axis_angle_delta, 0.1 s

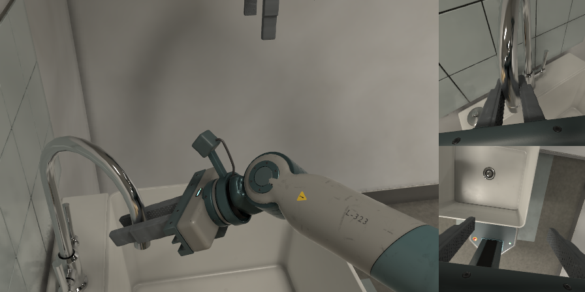R 505 -135 1296, 0 0 -100, 0 -100 0, 128. L 775 164 1087, 78 -38 -50, -44 -90 0, 23. Camera 729 707 1577, -15 -83 -54, -98 17 0

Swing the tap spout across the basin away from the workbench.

right position: 0.0 0.0 0.0; rotation: 0.55 -0.83 0.07 0.1
left position: -3.4 -5.4 0.0; rotation: -0.09 -0.31 0.95 1.6; gripper: 1.6
